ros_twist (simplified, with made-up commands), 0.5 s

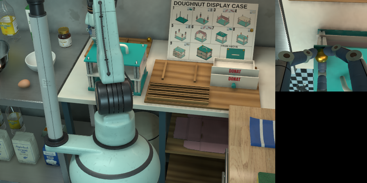R 483 196 180, 0 1 -100, -49 -87 -1, 17, tips 0 -16 144, 16 4 143, -13 10 143. Base. Camera -1022 -283 1088, 77 15 -61, 17 -99 -3

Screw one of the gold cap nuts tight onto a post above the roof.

twist: {linear: {x: 0.000, y: 0.000, z: 0.004}, angular: {x: 0.00, y: 0.00, z: 0.00}}
gripper: {position: 0.034}
thumb: {thumb_x: -0.006, thumb_y: -0.051, thumb_z: 0.020}
index: {index_x: 0.100, index_y: 0.014, index_z: 0.062}
middle: {middle_x: -0.072, middle_y: 0.051, middle_z: 0.050}
cmd_vel: {linear: {x: 0.000, y: 0.000}, angular: {z: 0.000}}
